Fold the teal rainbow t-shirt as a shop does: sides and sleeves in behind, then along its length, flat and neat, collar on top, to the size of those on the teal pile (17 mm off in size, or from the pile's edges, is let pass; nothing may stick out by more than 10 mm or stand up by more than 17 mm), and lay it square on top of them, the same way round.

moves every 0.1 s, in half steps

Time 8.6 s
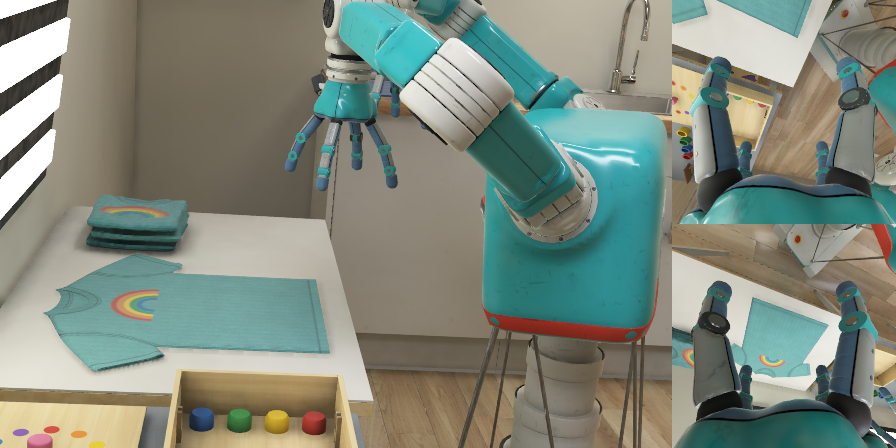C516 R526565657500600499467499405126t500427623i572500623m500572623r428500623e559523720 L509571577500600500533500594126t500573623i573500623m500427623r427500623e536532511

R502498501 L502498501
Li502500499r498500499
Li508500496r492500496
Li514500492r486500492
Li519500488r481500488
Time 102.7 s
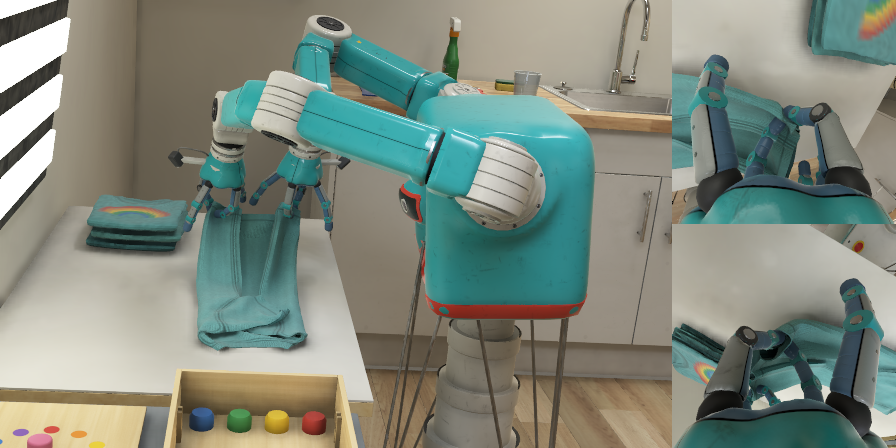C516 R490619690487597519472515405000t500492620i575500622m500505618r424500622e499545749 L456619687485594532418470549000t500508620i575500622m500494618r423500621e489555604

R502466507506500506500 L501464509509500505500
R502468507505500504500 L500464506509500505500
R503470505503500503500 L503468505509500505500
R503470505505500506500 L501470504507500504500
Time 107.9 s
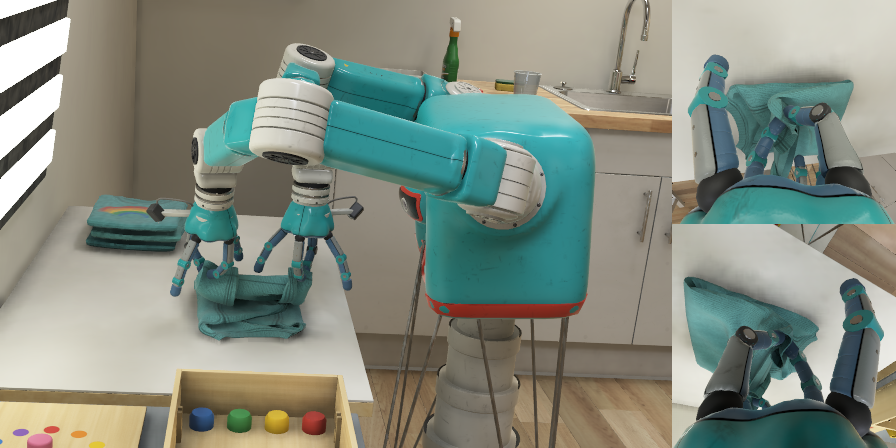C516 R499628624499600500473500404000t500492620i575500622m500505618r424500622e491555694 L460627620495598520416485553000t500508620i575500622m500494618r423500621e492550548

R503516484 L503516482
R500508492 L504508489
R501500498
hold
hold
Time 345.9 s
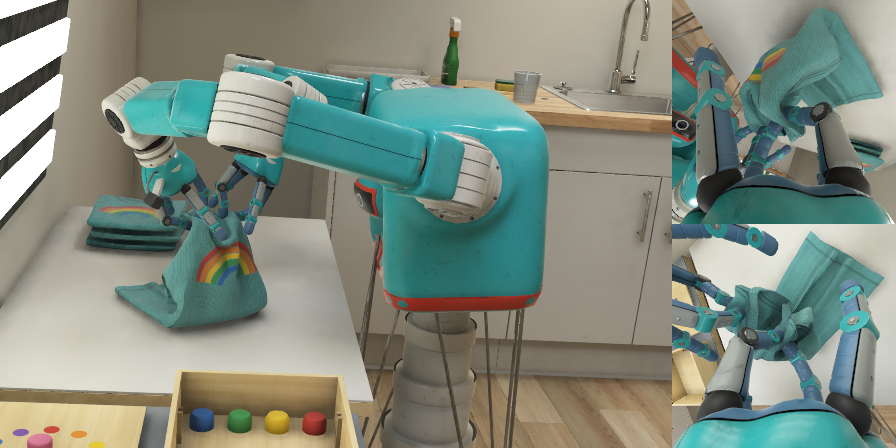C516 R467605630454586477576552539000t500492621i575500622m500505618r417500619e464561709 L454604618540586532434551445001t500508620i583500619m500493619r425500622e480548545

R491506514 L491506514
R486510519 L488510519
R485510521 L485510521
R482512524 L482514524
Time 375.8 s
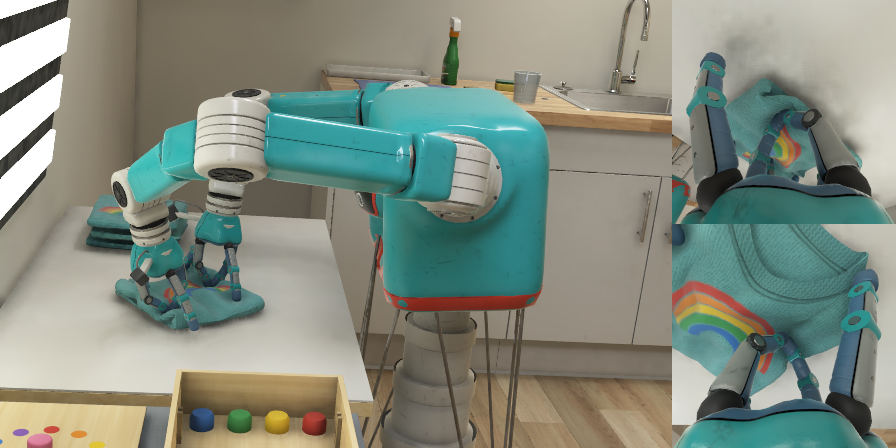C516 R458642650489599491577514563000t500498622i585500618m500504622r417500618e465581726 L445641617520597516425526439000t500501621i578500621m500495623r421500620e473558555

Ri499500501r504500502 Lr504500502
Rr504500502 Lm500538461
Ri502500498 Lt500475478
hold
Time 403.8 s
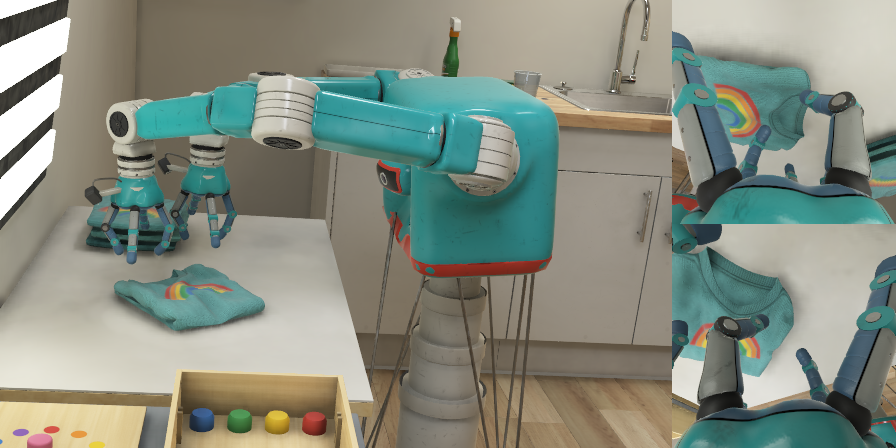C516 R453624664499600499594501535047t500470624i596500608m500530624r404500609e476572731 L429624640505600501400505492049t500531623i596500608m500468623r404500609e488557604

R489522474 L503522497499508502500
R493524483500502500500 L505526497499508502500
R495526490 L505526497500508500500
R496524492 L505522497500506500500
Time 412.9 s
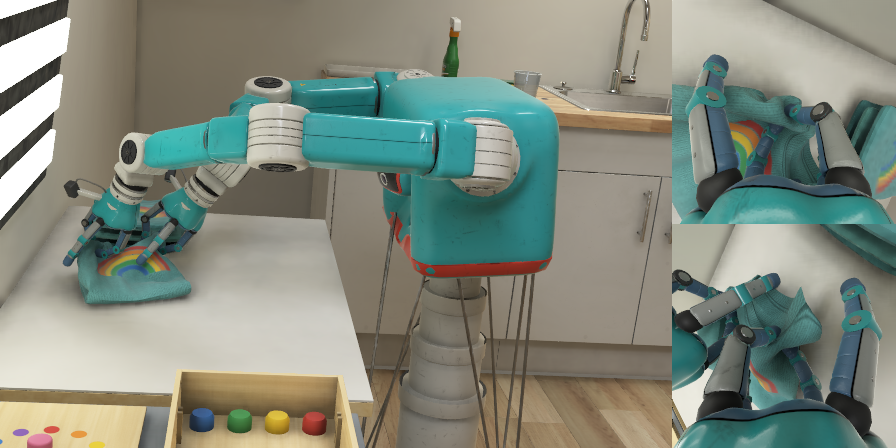C516 R429635671439579504579561495004t500487622i576500622m500504618r424500622e473576739 L405634663457588520420453537001t500510621i575500622m500495619r424500621e486568612

R493494515501520509500 L487494529504518508500
R494494513502520507500 L491496529504518508500
R496494513500520506500 L494496527505518506500
R498494514501518504500 L494494525503516505500
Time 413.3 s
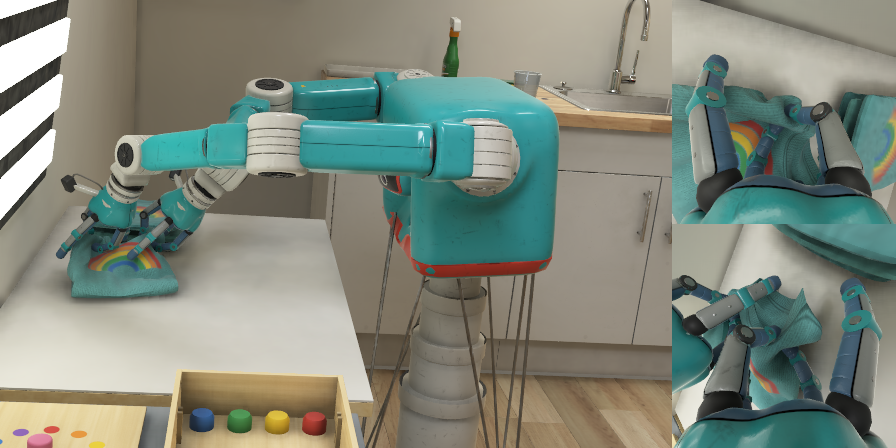C516 R428635674437576513575565485004t500487622i576500622m500504618r424500622e474577736 L403633669456586527427449545001t500510621i575500622m500495619r424500621e485571615

R498494514501514504500 L496494526503514505500
R500492513501512504500 L497494522503512505500
R501492511501512504500 L498494518503510505500
L499496510501506503500
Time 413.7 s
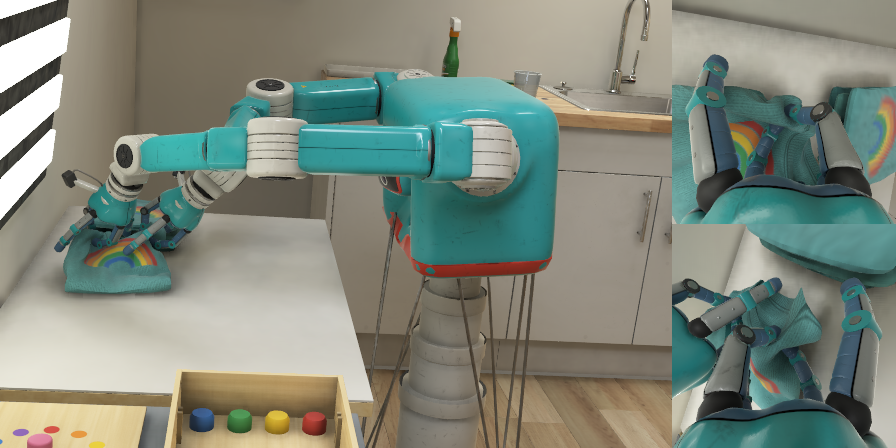C516 R427634677436574520571567478004t500487622i576500622m500504618r424500622e474577735 L402633674456584533434445551001t500510621i575500622m500495619r424500621e485573617

hold
R502498501
L502496501
R502496501
R502492501 L500492500
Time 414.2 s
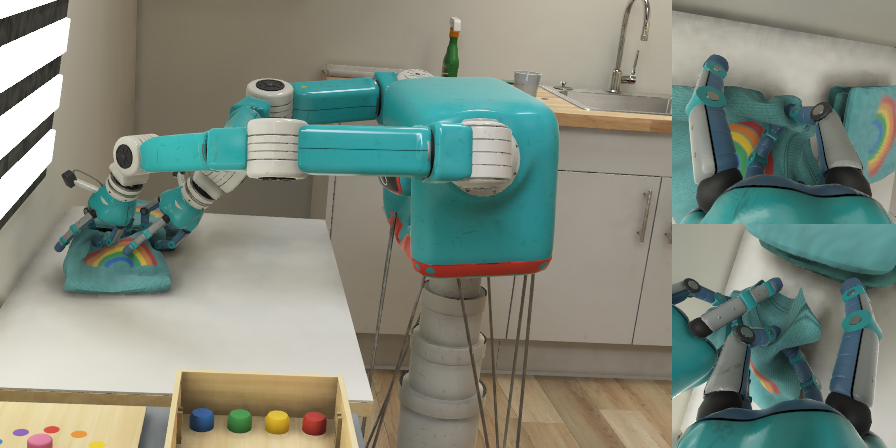C516 R427634677436574520571567478004t500487622i576500622m500504618r424500622e474577735 L402633674457584533434445551001t500510621i575500622m500495619r424500621e485573618

R504486501499500502500e499488497 L499486502501500503500
R503482503501500504500 L501482503
R503480505501500504500 L503482503503500503500
R502480507501500504500 L503482505503500505500
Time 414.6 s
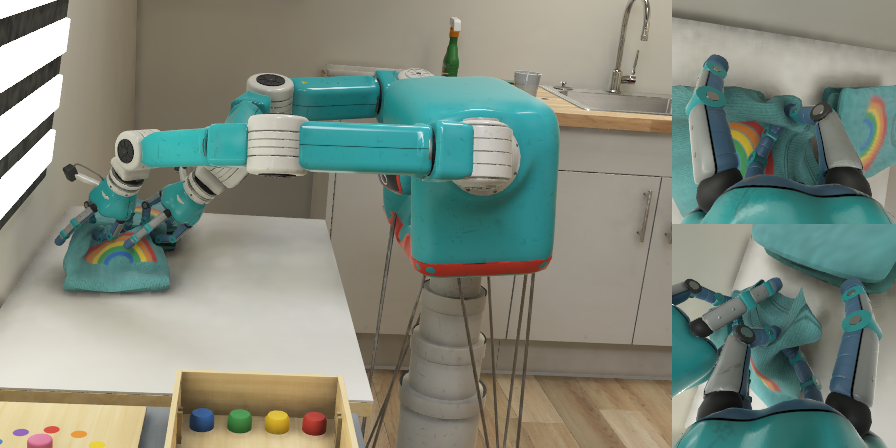C516 R427631678435573521570568478004t500487622i576500622m500504618r424500622e474574736 L402630675455583535434444550001t500510621i575500622m500495619r424500621e485572617

R500478506501500504500 L500478506503498505500
R501476509501500504500 L500476508
R503474511501498504500 L500476508501500503500
R502476513 L501476511503500503500
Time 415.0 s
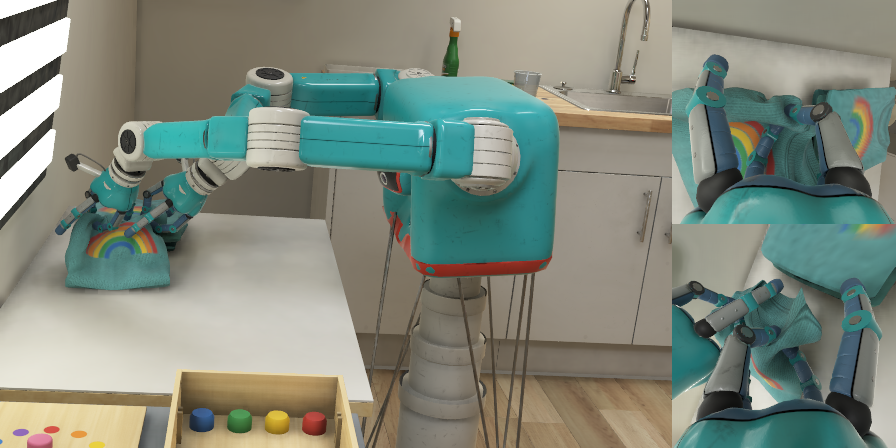C516 R427626680432571520568571480004t500487622i576500622m500504618r424500622e473572738 L402625677453581536436441549001t500510621i575500622m500495618r424500621e485569616

R502478513501500503500 L500478513503498505500
R502480515501500503500 L502480515
R500482519 L501482517
R500484519499498502500 L498484518500498500500
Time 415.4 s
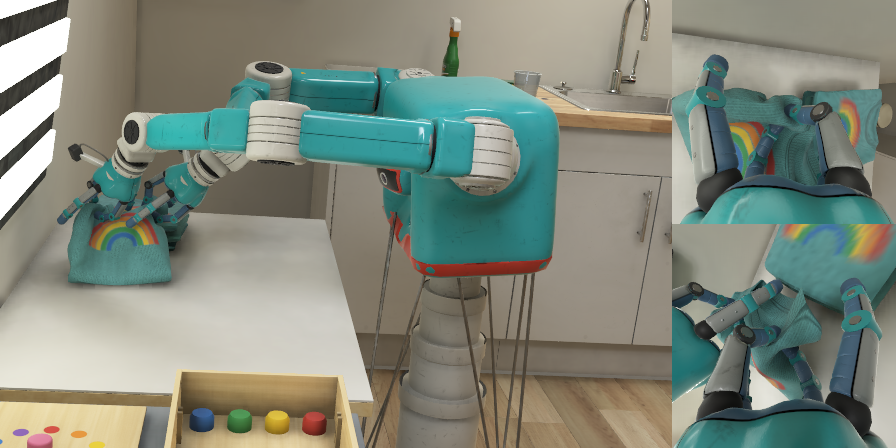C516 R426623684431570521567572480004t500487622i576500622m500504618r424500622e472569742 L402621680451580536436440547001t500510621i575500622m500495618r424500621e485567617

R501486517 L498488518
R502490515500498500500 L501490517
R502492515 L500492513
R501494509
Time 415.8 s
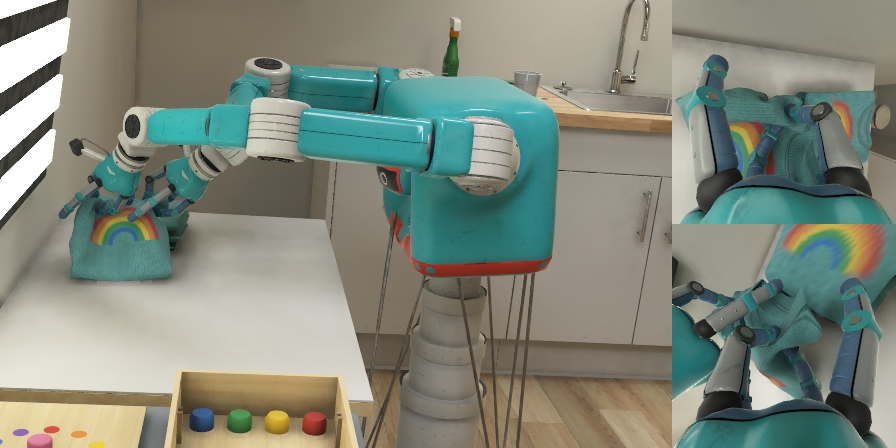C516 R426621687431570520567572481004t500487622i576500622m500504618r424500622e471568746 L401620683451580535435440547001t500510621i575500622m500495618r424500621e485567621

L501496503
hold
hold
hold
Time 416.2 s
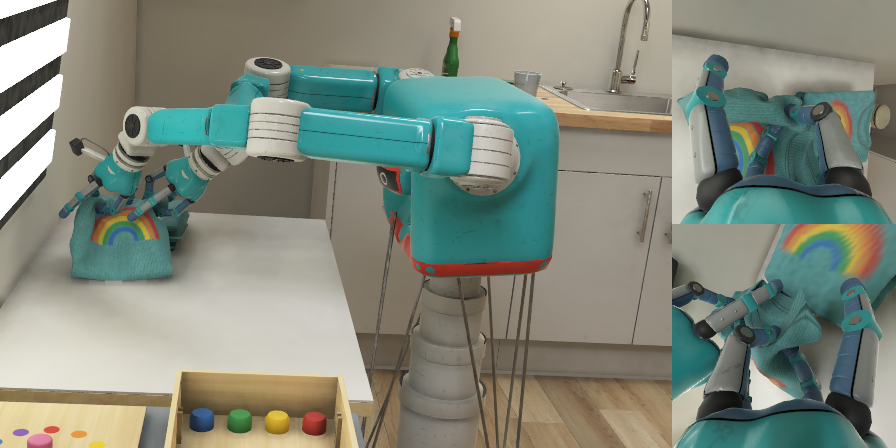C516 R426621687431570520567572481004t500487622i576500622m500504618r424500622e471568747 L401620683451580535435440547001t500510621i575500622m500495618r424500621e485567621

L502496501500498500500
R503496497 L501496498 B500500498
R504496495 L502498494 B500500495
R504496493500498500500 L503498490 B500500491
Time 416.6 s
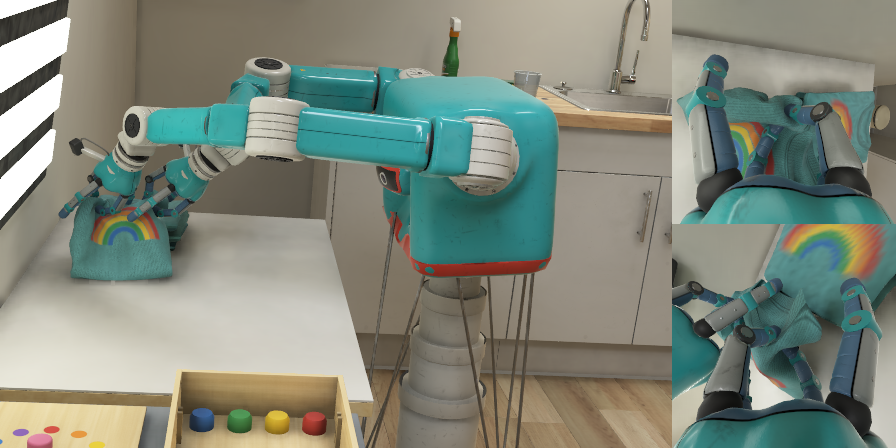C516 R426621687431570520567572481004t500487622i576500622m500504618r424500622e472568746 L401620683451580535435440547001t500510621i575500622m500495618r424500621e485566621

R505496491 L503496490499498502500 B500499488
R504494489499498502500 L502496486499496502500 B500499485
R503496484499496502500 L503498478500496500500 B500498483
R503496478500494500500 L502498473500496500500 B500498481
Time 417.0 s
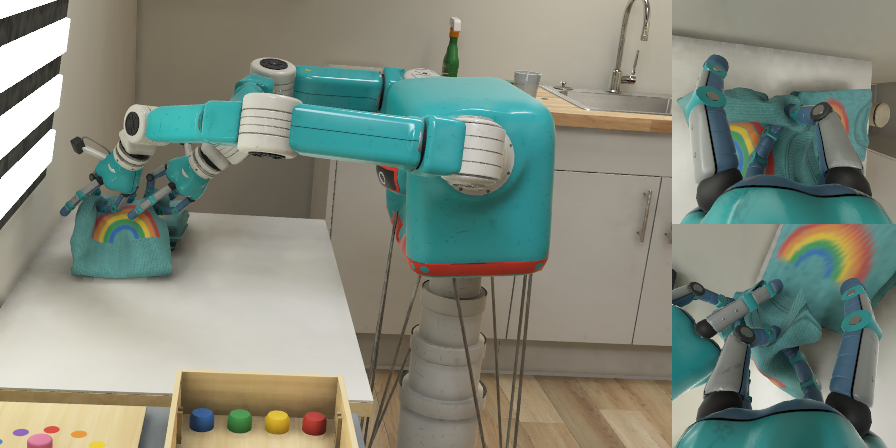C516 R426621690431569521566572480004t500487622i576500622m500504618r424500622e474568748 L401620687452580536436440548001t500510621i575500622m500495618r424500621e482565621

R503496471500494500500 L504496468500494500500e501486475 B500497480
R504496468500494500500 L505496464500494500500 B500496479
R504496466500492500500 L504496459500492500500 B500495478
R504496466499492502500 L503498457500492500500 B500494477
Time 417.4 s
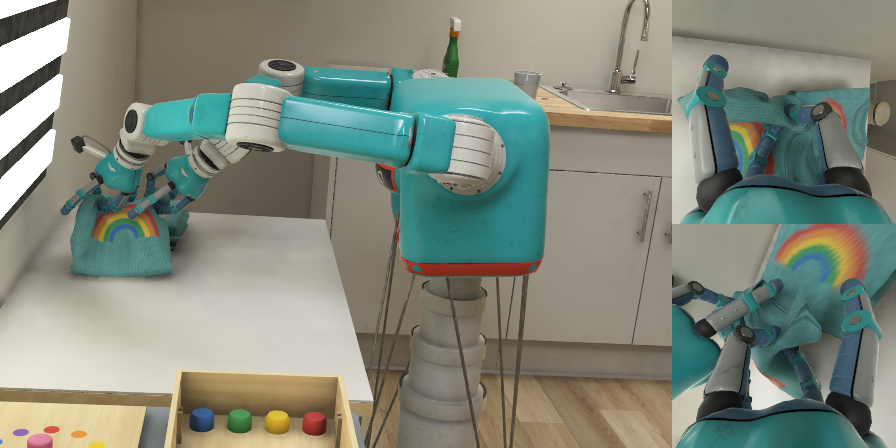C516 R426621691432570522567572479004t500487622i576500622m500504618r424500622e478568748 L401620689453580537437440549001t500510621i575500622m500495618r424500621e477562619

R505496464499492502500 L503498457499492502500 B500493478
R504496461500492500500 L504498455499492502500 B500492479
R504496461500492500500 L504496455500492500500 B500491480
R504496466499492502500 L505496458500492500500 B500490481
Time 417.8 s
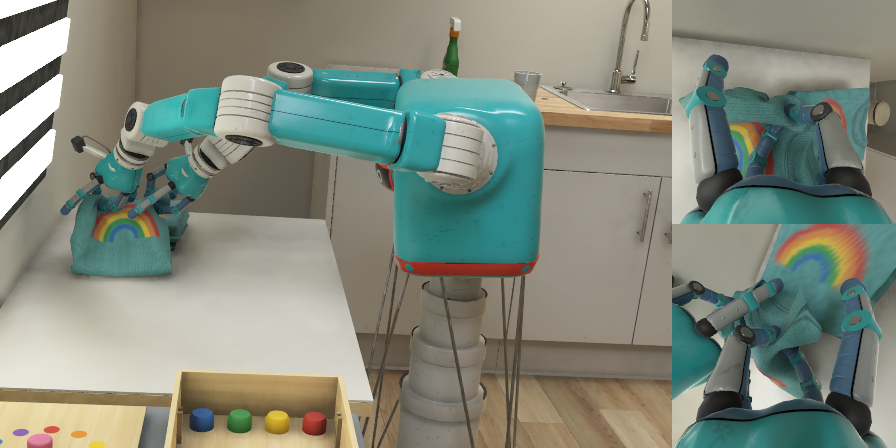C516 R426621691432570522566572479004t500487622i576500622m500504618r424500622e483569747 L401620688452580537437440549001t500510621i575500622m500495618r424500621e474559616

R506496468499492502500 L504496459500492500500 B500489482
R505496470500492500500 L505496464500494500500 B500488484
R504496474498494499500 L504498468500494500500 B501488487
R503496478498496499500 L502498473 B502487490
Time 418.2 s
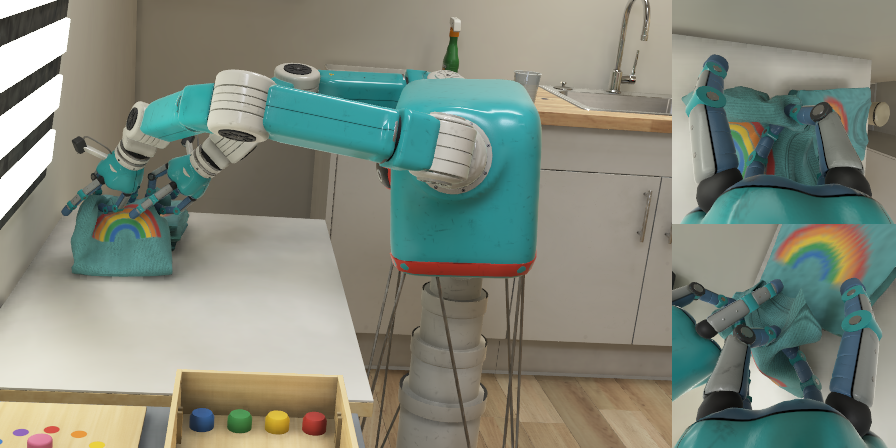C516 R426621690432570521567572479004t500487622i576500622m500504618r424500622e487569746 L402620687452580536436440548001t500510621i575500622m500495618r424500621e471557613

R502498482500496500500 L501496477499496502500 B502486494
R503496482499496502500 L505498478499496502500
R505496485499496502500 L503496482500496500500
R504496489 L501498490
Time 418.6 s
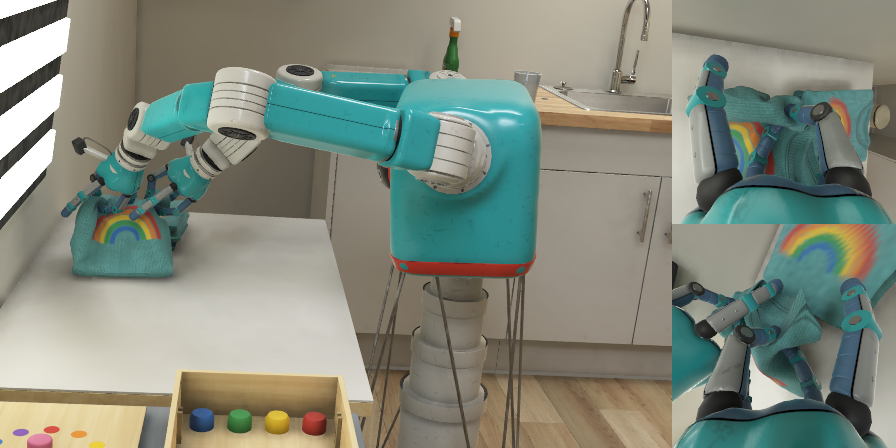C516 R427621687431570520567572481004t500487622i576500622m500504618r424500622e488570744 L402620684451580535435440547001t500510621i575500622m500495618r424500621e471556611

L500498494
R503496499
R503496499
hold
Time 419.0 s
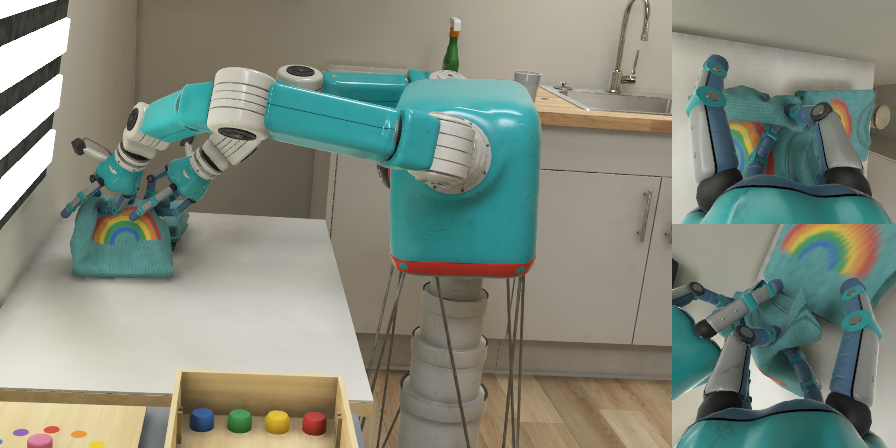C516 R427621687431570520567572481004t500487622i576500622m500504618r424500622e488570743 L402620684451580535435440547001t500510621i575500622m500495618r424500621e471556610

L501498498
hold
hold
B500500500
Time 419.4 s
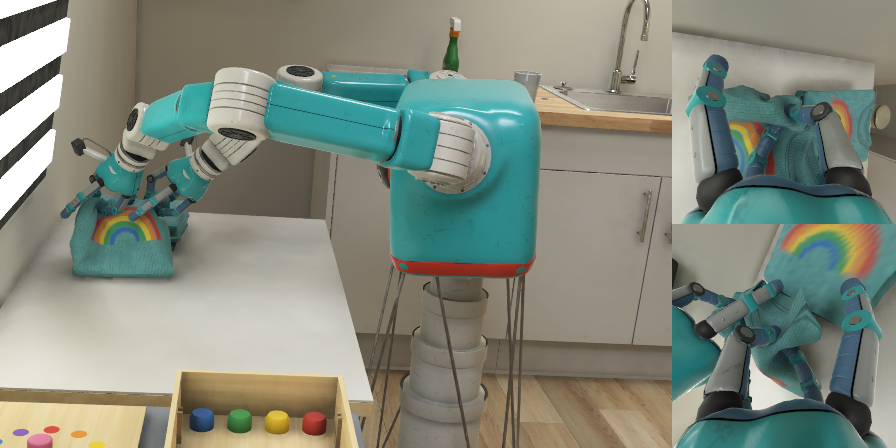C516 R427621687431570520567572481004t500487622i576500622m500504618r424500622e488570743 L402620683451580535435440547001t500510621i575500622m500495618r424500621e471556610

R502496501 L502496501
R505492506 L504490508
R499490510 L497490510
R497488516 L497490516
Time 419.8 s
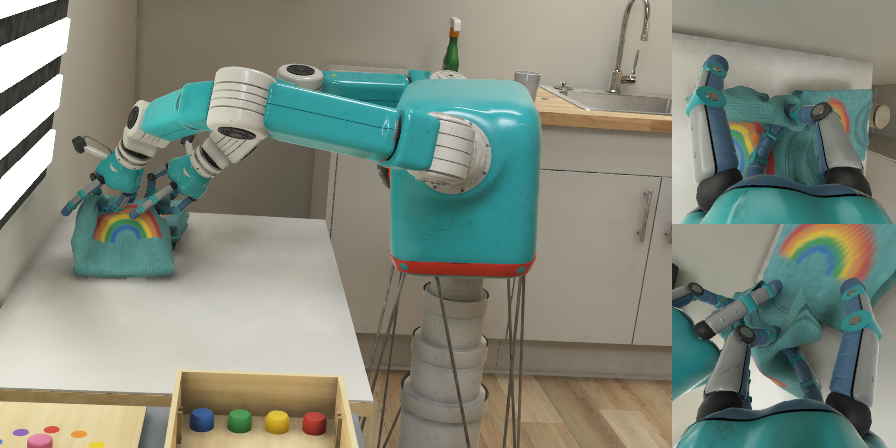C516 R426620689431570520567572481004t500487622i576500622m500504618r424500622e488569744 L402619685451580535435440547001t500510621i575500622m500495618r424500621e471556611

R503484518 L500486519
R504486522 L499488523
R500490525500498500500 L497492524
R500494527 L497494529
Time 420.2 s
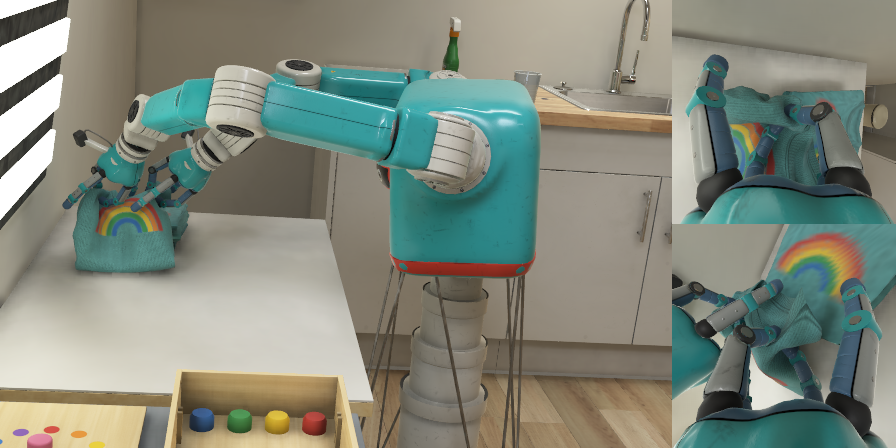C516 R426618694431570519567572481004t500487622i576500622m500504618r424500622e487568750 L401618691452580535435440547001t500510621i575500622m500495618r424500621e470556615

R499494529 L499494529
R501496532499502497500 L499494531500500500500
R501496532 L498496533
R500496534 L497498535498500499500
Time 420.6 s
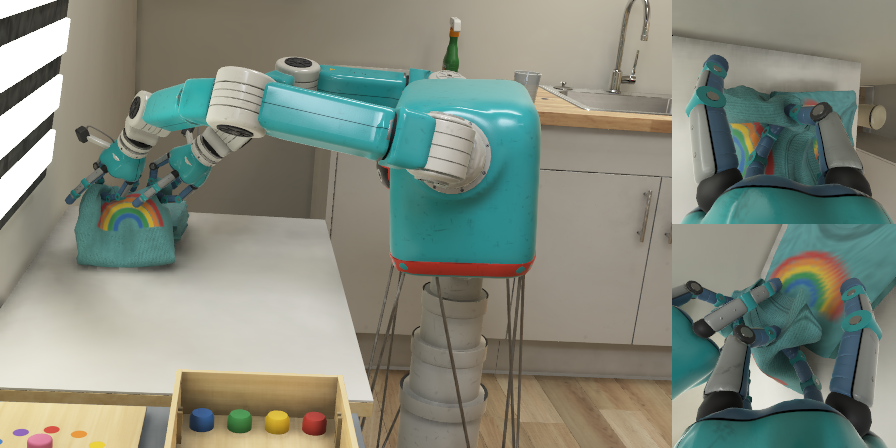C516 R425618701432571519568571481004t500487622i576500622m500504618r424500622e486567756 L401617697452580535435441547001t500510621i575500622m500495618r424500621e470557622

R500496534 L498496533
R501498532499500497500 L498496533498500499500
R501498530 L499498531
R499498529499500497500 L499500529499500497500
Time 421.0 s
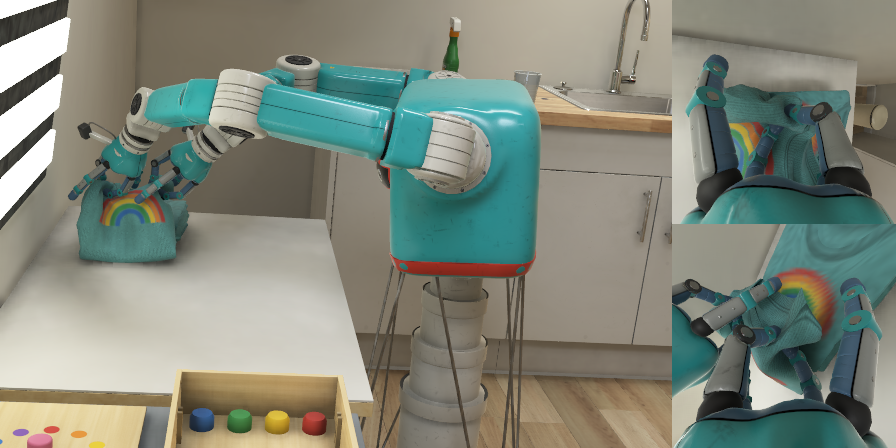C516 R425618707433572519569570481004t500487622i576500622m500504618r424500622e486567763 L400617704453581534434442548001t500510621i575500622m500495618r424500621e470559630

R500500525 L499502525
R502502521501500498500 L499502523498500499500
R500502521 L500502521
R500500519 L499500516500500500500
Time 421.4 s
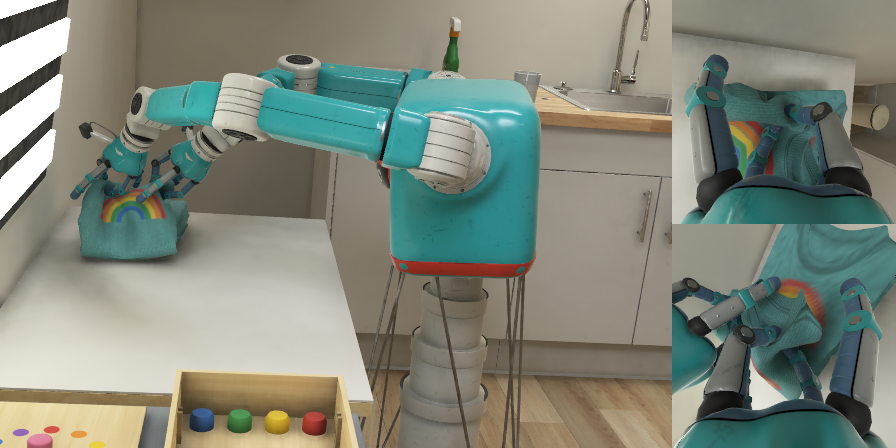C516 R425619712434573519570569481004t500487622i576500622m500504618r424500622e487567768 L400618709454582533433443548001t500510621i575500622m500495619r424500621e471561636

R502498515498500499500 L500502515
R501498509 L501500509500500500500
hold
hold
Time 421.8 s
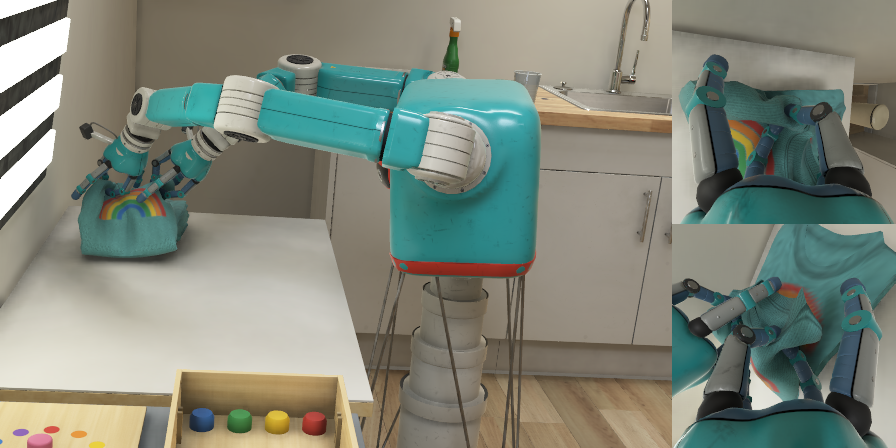C516 R424620714434573518570568480004t500487622i576500622m500504618r424500622e487567770 L400619711454583533433444548001t500510621i575500622m500495619r424500621e471563639

hold
hold
R503496499
R502496494 L499496496 B500500499
